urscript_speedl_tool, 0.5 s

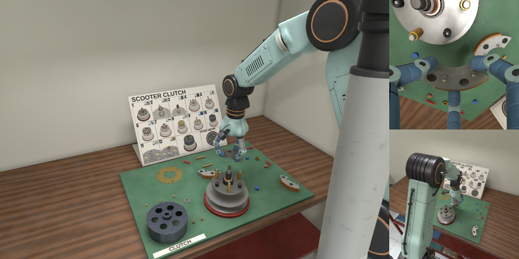R 137 498 744, 0 100 1, -46 -1 89, 50, tips 0 -32 146, 28 15 146, -30 17 146. Base. Camera 654, 1 48 88, 100 -1 0

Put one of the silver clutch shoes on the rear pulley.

speedl(in_tool([0.057, -0.084, -0.016, -0.01, 0.00, -0.32]), a=5)
rq_move(193)
set_thumb([0.000, 0.000, 0.000])
set_index([-0.001, 0.003, 0.000])
set_middle([0.000, 0.000, -0.002])
set_base([0.000, 0.000, 0.000])
